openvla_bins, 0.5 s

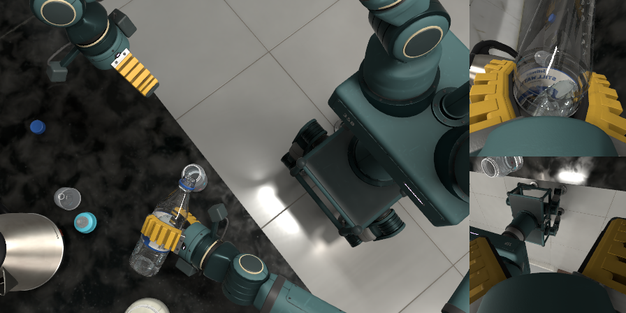R -184 -146 756, 30 40 87, -69 -54 49, 87. L -138 121 815, -80 -48 37, 45 -6 89, 57. Camera 950, 0 -21 -98

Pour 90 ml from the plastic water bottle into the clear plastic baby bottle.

128 128 128 128 128 128 254 156 131 114 190 160 117 118
